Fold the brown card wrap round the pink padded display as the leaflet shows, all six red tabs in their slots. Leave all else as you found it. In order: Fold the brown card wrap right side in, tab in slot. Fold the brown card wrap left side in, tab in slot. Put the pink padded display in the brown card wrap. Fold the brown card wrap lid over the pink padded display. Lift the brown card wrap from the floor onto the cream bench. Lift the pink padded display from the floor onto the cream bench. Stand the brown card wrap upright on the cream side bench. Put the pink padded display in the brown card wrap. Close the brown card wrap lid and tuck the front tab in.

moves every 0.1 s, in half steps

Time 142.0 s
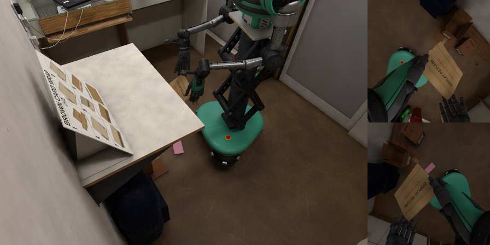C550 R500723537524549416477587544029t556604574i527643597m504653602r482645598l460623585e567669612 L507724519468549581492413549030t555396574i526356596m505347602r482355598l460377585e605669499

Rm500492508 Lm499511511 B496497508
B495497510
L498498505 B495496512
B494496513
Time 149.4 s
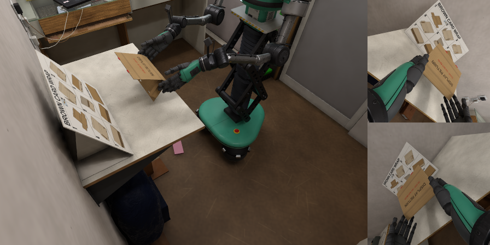C550 R470650478509516402405531497028t556604574i527643597m504650606r482645598l460623585e541659589 L481652458416517552546470584028t555396574i526356596m504350605r483355597l460377585e604659491

R475524479m500497503 L473522480m500503503
R485512490m500499501 L485512490m500502502
Rm501500500
Lm501502502
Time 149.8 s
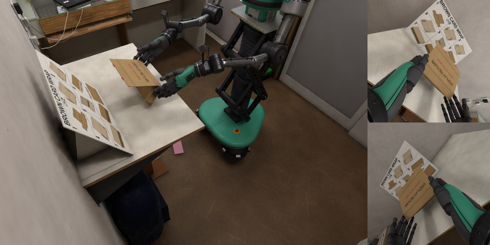C550 R465654475508516402405530497028t556604574i527643597m504650607r482645598l460623585e538657587 L477656454416517552546470584028t555396574i526356596m504349605r483355597l460377585e601658490

R502500499m501501499 Lm501501501
Rm500501498 L500500500
Rm500501498 Lm500501501
Rm500501497 Lm500500501
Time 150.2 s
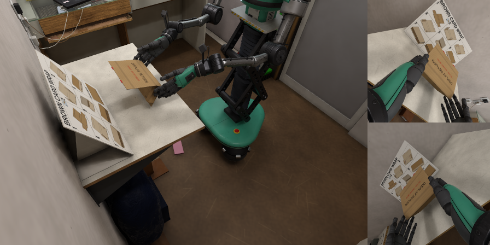C550 R465654475508516402405530497028t556604574i527643597m505650606r482645598l460623585e538657587 L477656454416517552546470584029t555396574i526356596m505349604r483355597l460377585e601658490

Rm500502496 Lm500500501
Rm500502495 Lm499500500
Rm500503495 Lm500502502
Rm500504494 Lm500499499
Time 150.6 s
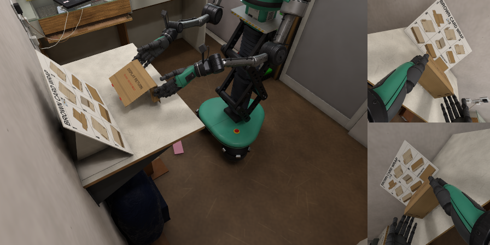C550 R465654474508515402405530497029t556604574i527643597m505652603r482645598l460623585e538657587 L477656454416517552546470584029t555396574i526356596m504348604r483355597l460377585e601658490

Rm500502498 Lm500498498
hold
Rm500499502 L500498500m500499498
R500498496e491496500 L496496500
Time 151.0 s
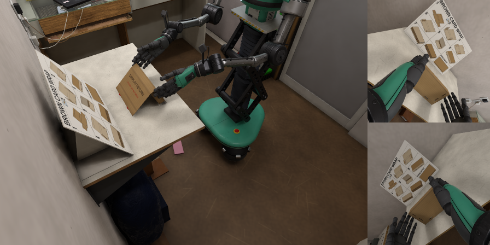C550 R465654474508515402405530497030t556604574i527643597m505654601r482645598l460623585e538657587 L477656454416517552546470584030t555396574i526356596m504347602r483355597l460377585e601658490

R494494489502500499500e481490499 L487494498m500500499
R478492480504500495500e460476490 L471492488503500496500
R461492474506500490500e443462483 L459494479506500490500
R455496472507500487500e439454481 L456496474507500487500r500501501
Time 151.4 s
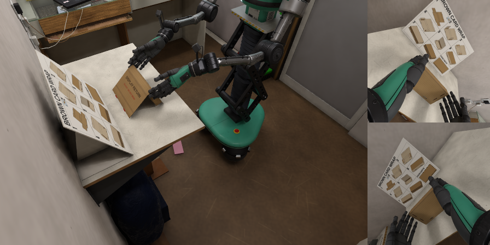C550 R460653470509518402406535498030t556604574i527643597m505654602r482645598l460623585e531652585 L470654451417519553545466583030t555396574i526356596m504346601r483355597l460377585e595654488

R459500475508500489500e447452481 L463500477507500487500
R474502485508500489500e461462487 L474502485508500489500m500500501r500501502
R487502493507500492500e476476493 L487504493507500492500r499500501
R496502497 L496504497r499501502
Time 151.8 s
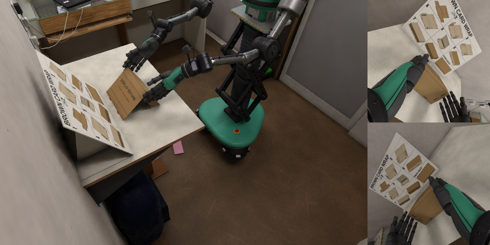C550 R455654467510522403409541499030t556604574i527643597m505654602r483645597l460623585e522645583 L466655448419522554542459581030t555396574i526356596m504346602r483355597l460377585e588648485

hold
Lr499500500
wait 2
Lr500501501
R502500499 Lr500501500
Lr500499499
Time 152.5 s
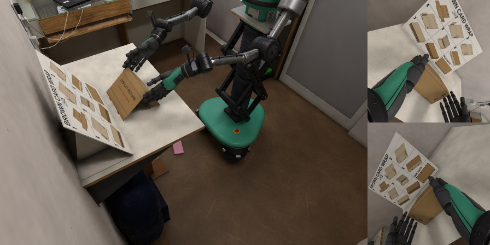C550 R455654467510522403409541500030t556604574i527643597m505654602r482645598l460623585e522644582 L465656448419522553542459581030t555396574i526356596m504346602r482355597l460377585e588648485

Lr501500500
Lm500499499
Lm500499498
Lm500501500
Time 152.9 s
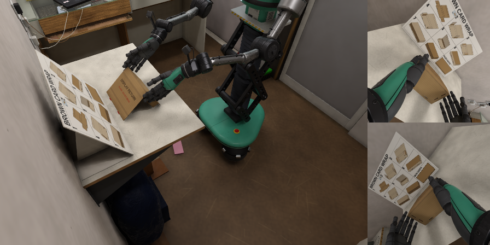C550 R455654467510522403409541500030t556604574i527643597m505654602r483645598l460623585e522644582 L465656448418522553542459581030t555396574i526356596m504345601r483355597l460377585e588648485

R501500502 Lr500501501
R509496534m499499501e491520541 L529494507
R524490582499500498500e476538602 L576490518501500497500
R551490615501498497500e485548636 L607488542m500500499
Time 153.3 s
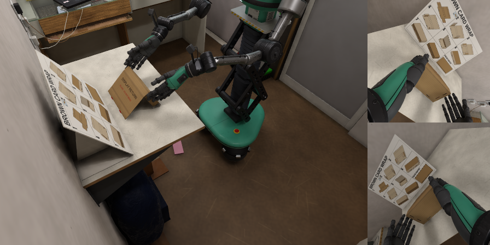C550 R456653474510522403409541500029t556604574i527643597m504653602r482645598l460623585e520648592 L472655449419523553541458581028t555396574i526356596m504349606r483356598l460377585e594652486

R580492618502498495500e511550633 L613486573501502497500m500500499
R595492612502496495500 L610488593504502498500
R596494609 L606492595504502498500m500496494
R595494608501496497500m501500499 L604492596504502498500
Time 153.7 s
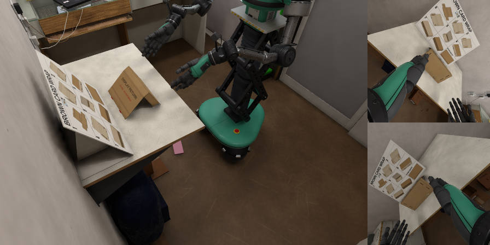C550 R474652498511523403410544501029t556604574i527643597m504653602r482645598l460623585e526658617 L495652466419524553540456581027t555396574i526356596m504352608r483356598l460377585e616663494

R593494609503498496500e549514615 L604492596503504496500
R592500610503498494500e550500616 L601502598504504495500
R591510608505498493500m500501500e553490619 L594516597505502493500
R572544591508498486500 L567552586510502485500
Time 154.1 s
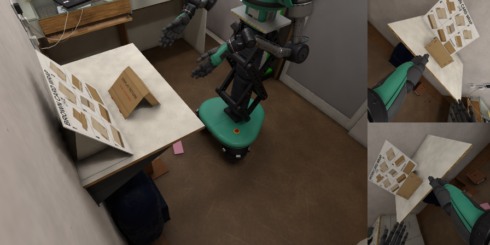C550 R491652518512525404412547502029t556604574i527643597m505653602r482645598l460623585e538659640 L514652483420525554539453579028t555396574i526356596m504350606r483356598l460377585e637666507

R544590567513498477500 L533594569515502478500
R521622548516498471500 L507622555520502473500
R512636539520498469500e511482537 L500632550520502471500
R512636534521498468500 L503632546520502469500
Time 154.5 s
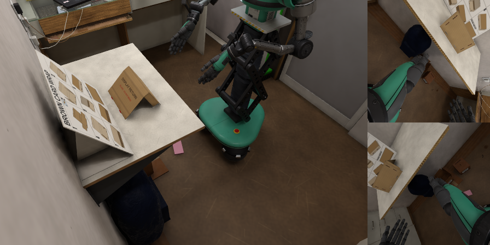C550 R501675532518533407422562507030t556604574i527643597m505654602r482645598l460623585e545656653 L521676498425532558530437572028t555396574i526356596m504350606r483356598l460377585e642666516

R514636531521498468500 L506634540520500466500e492502507
R517636523521500468500 L510634531520500466500e491500475
R518638513523500467500 L514636517520500466500e485502467
R518638508524500464500 L515638510521500463500
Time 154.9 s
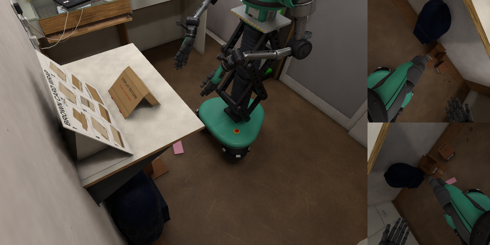C550 R504700537526539412437576515030t556604574i527643597m505654602r482645598l460623585e544657651 L523700505433539563515424563028t555396574i526356596m504350606r483356598l460377585e641666514

R517638507524500464500 L513638511521500463500
R515630508523500467500 L511628512520500466500
R515618508521500472500 L511614512518500470500e453502473
R513596507517500477500 L510594510516500475500e459498466
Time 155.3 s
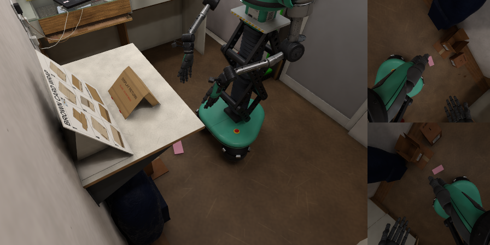C550 R508729538537544418458586528030t556604574i527643597m505654602r482645598l460623585e543661640 L526729508444544570495414551028t555396574i526356596m504350606r483356598l460377585e631667511

R512576505515500481500 L509576504512500480500e463498477
R508548502509500488500 L506548503507500487500
R502520504
R499502503503500501500 L501502502
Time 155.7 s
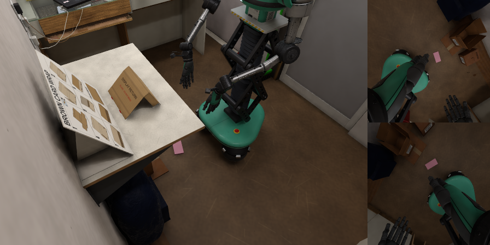C550 R510743539542545422468588534030t556604574i527643597m505654602r482645598l460623585e542663633 L528743509449545573485411544028t555396574i526356596m504350606r483356598l460377585e625667508

hold
hold
R499502498 L499502498
R499508498e500508500 L500506500e499508503
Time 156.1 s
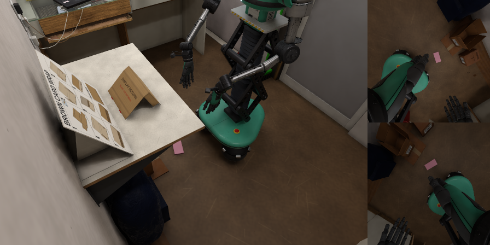C550 R510743540542546422468588535030t556604574i527643597m505654602r482645598l460623585e541663633 L528743509449546573485412544028t555396574i526356596m504350606r483356598l460377585e625667509

R500514500e504518500 L500514500e498518505
R501522502e509528500 L503522501e499526507
R501528502e509534500 L502528499e498532505
R502534499e506542499 L500534500e498540505
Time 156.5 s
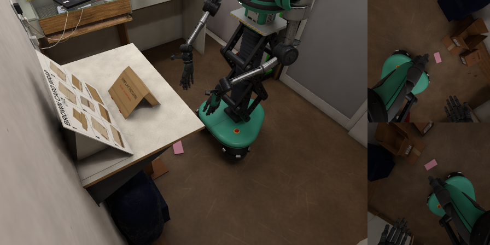C550 R510747540542546422468588535030t556604574i527643597m505654602r482645598l460623585e543668633 L529747509449546573485412544028t555396574i526356596m504350606r483356598l460377585e625672510

R502542499e506548499 L500542500e498546505
R500546500e507550496 L500548500e497548506
R500552500e506550494 L501554502499500498500e494546506
R500550500e504548495 L501550502e496546505
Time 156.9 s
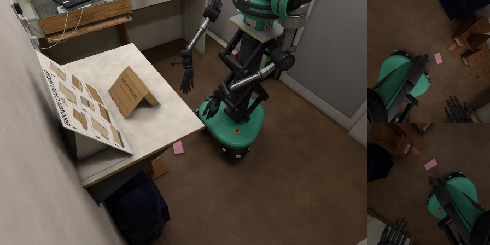C550 R510757540542546422468588535030t556604574i527643597m505654602r482645598l460623585e544678632 L529758509450546573484412544028t555396574i526356596m504350606r483356598l460377585e624681511

R500548500e503548496 L500546500e497546504
R500542500e504546498 L500542500e499546503
R501542502e503546501 L500542500502500499500e501544502
R500542500e503546501 L502542499e501544502
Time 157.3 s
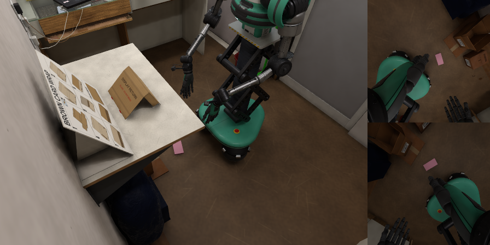C550 R511767540542546422468588535030t556604574i527643597m505654602r482645598l460623585e545688632 L529767510450546573484412544028t555396574i526356596m504350606r483356598l460377585e624691512

R500540500e501546502 L500540500e502546504
R500540500499500498500e502546499 L501542502e502546504
R501542502e502546499 L501542502e502544504
R502544499e502546499 L500544500e501544502
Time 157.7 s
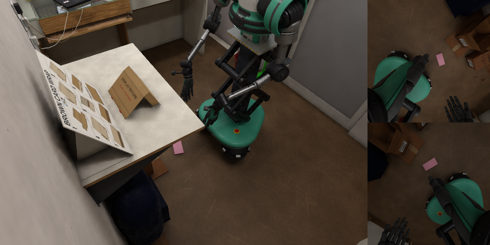C550 R511776540543546422469588535030t556604574i527643597m505654602r482645598l460623585e545697632 L529776510450546573483412544028t555396574i526356596m504350606r483356598l460377585e624700512

R500542500e500546500 L500542500e501546502
R500542500e501546502 L500542500e501546502
R501544502502500499500e502546499 L503544501e501546502
R501544502e502546499 L500544500e501546502
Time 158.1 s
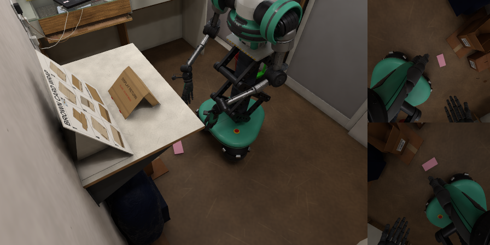C550 R511784540543546422468588535030t556604574i527643597m505654602r482645598l460623585e545707632 L529784510450546573483412544028t555396574i526356596m504350606r483356598l460377585e624710512

R500542500e501546502 L500544500e501546502
R500542500e502546504 L500542500e501546502
R500542500e502546504 L503542501e502546504
R503544501e503548501 L503544501e501546502
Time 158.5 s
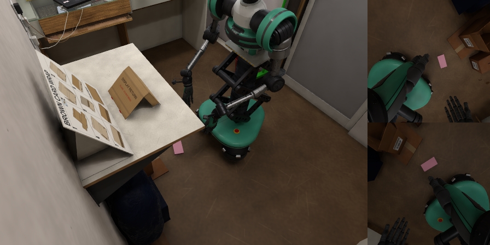C550 R511794540543546422469588536030t556604574i527643597m505654602r482645598l460623585e546717632 L529794510450546573483412544028t555396574i526356596m504350606r483356598l460377585e624719513

R502544499e503548501 L500544500e499546503
R500542500e501548502 L500542500e499546503
R500540500e502548504 L500540500e501546502
R501544502e502548504 L501544502e501548502
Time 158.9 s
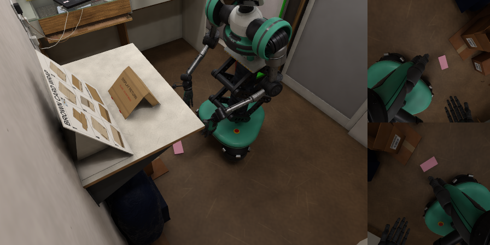C550 R511803540543546423469588536030t556604574i527643597m505654602r482645598l460623585e546727632 L529803510450546573483412544028t555396574i526356596m504350606r483356598l460377585e625729513

R500546500e503550501 L500546500e499548503
R500542500e501548502 L500542500e501548502
R500540500e504548503 L500540500e501548502
R500542500e504548503 L502542499e501548502
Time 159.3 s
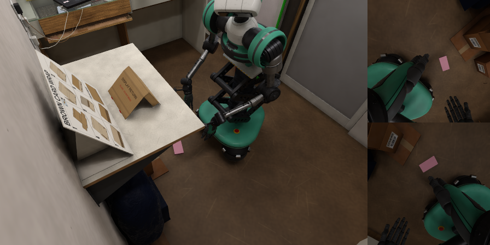C550 R511813540543546422469588536030t556604574i527643597m505654602r482645598l460623585e546737633 L529812510450546573483412544028t555396574i526356596m504350606r483356598l460377585e625739514

R500542500e503550501 L500542500e499548503
R500542500e503550501 L500544500e499548503
R500540500e503550501 L500542500e500548504
R499542498e503550501 L500542500e500548504
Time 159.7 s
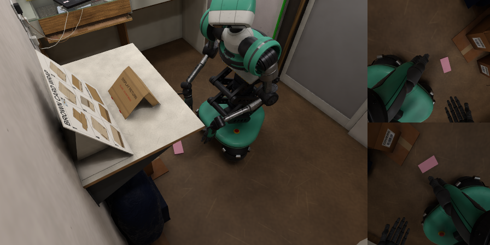C550 R511821540543546423469588536030t556604574i527643597m505654602r482645598l460623585e547747633 L529821510450546573483412544028t555396574i526356596m504350606r483356598l460377585e625749514

R499540498e503550501 L498540501e500548504
R500542500e504550500 L500542500e500548504
R500540500e507550501 L499540498e500548504
R499538498e507550501 L499538498e500548504
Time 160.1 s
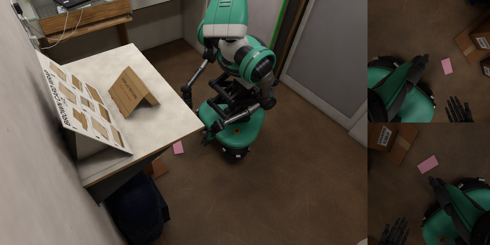C550 R511830540543546423469588536030t556604574i527643597m505654602r482645598l460623585e548757633 L529830510450546573484412544028t555396574i526356596m504350606r483356598l460377585e625759515

R499534498498500501500e507548501 L497534499e501548506
R497528499e507544501 L498528501e501544506
R499520498e508532498 L497520499498500501500e499532507
R499512498e509520495 L499512498e499518507
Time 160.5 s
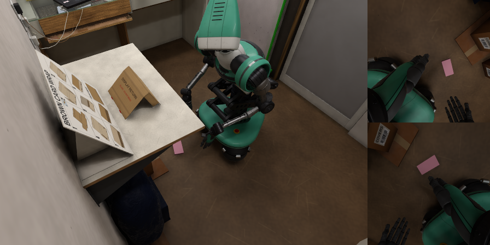C550 R510836540543546422468588535030t556604574i527643597m505654602r482645598l460623585e549767633 L529835510450546573484412544028t555396574i526356596m504350606r483356598l460377585e625768517

R497504499499500503500e509508495 Le497506506
L501502502
hold
R502502499
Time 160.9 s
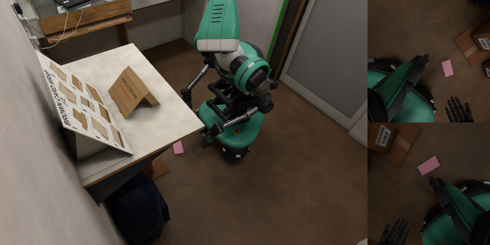C550 R510836540542547422467588535030t556604574i527643597m505654602r482645598l460623585e550767632 L528836509450546573484412545028t555396574i526356596m504350606r483356598l460377585e625769518

hold
L500502500
B503500496
B509500486
B518500472
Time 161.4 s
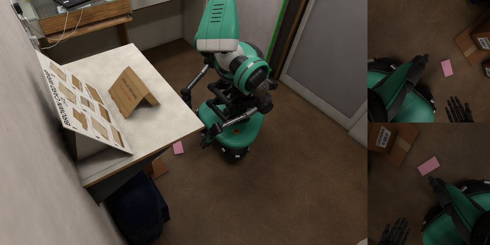C550 R508836540541547421468588535030t556604574i527643597m505654602r482645598l460623585e550768632 L526836510451546574485412545028t555396574i526356596m504349606r483356598l460377585e622769516

L500504500500500500500 B527500459
B534500449
B538500443
B539500440
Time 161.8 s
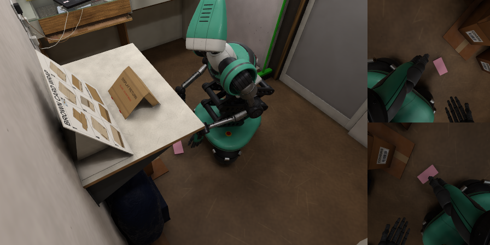C550 R493836546530547417473588539030t556604574i527643597m505654602r482645598l460623585e547768631 L507836513461546580491412547028t555396574i526356596m504349606r483356598l460377585e603769507

B538500441
B535500446
B530500455
B522500467
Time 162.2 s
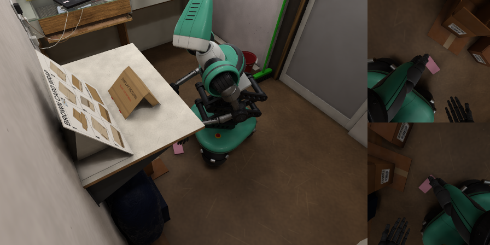C550 R478836555517546413480588543030t556604574i527643597m505654602r482645598l460623585e545768631 L486836521474546585498412547028t555396574i526356596m504349606r483356598l460377585e581769499

B512500482
hold
hold
hold
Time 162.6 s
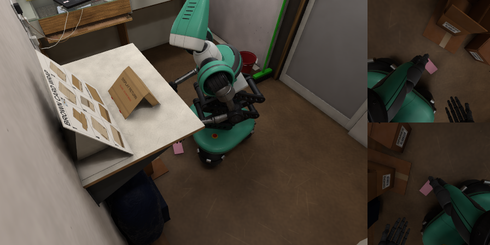C550 R475836557514546413481588544030t556604574i527643597m505654602r482645598l460623585e544768631 L482836523477546586500412547028t555396574i526356596m504349606r483356598l460377585e576769498

hold
R503540494 L499540507e490506469
R508580489501500497500 L500580513499500498500e476510443
R510602485503500496500 L501602515500500496500e462514439
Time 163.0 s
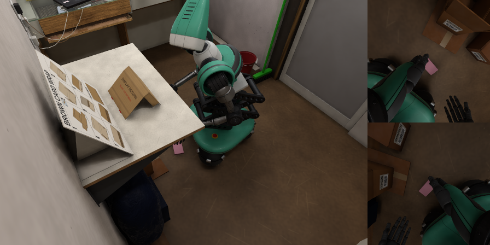C550 R476842556514546412481588544030t556604574i527643597m505654602r482645598l460623585e542769629 L482842524477546586500412547028t555396574i526356596m504349606r483356598l460377585e573770493

R508600486 L501602515e456516465
R511602487504500498500 L504602516498498496500e451516477
R511600487e454520475 L504602516498498496500e447518490
R510600485504502498500e444518476 L501600515498498496500e437518493
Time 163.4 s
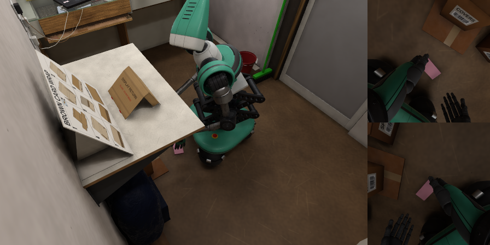C550 R478866553515547413483588544030t556604574i527643597m505654602r482645598l460623585e535773622 L483866527478547586498412547028t555396574i526356596m504349606r483356598l460377585e563773487

R511600487504502498500e434518475 L502600517500500496500e427518496
R509588488503502496500e429514470 L503588514498500496500e426514502
R508576493505500497500e437510464 L504576511e432510514
R504558495 L502558508496498497500
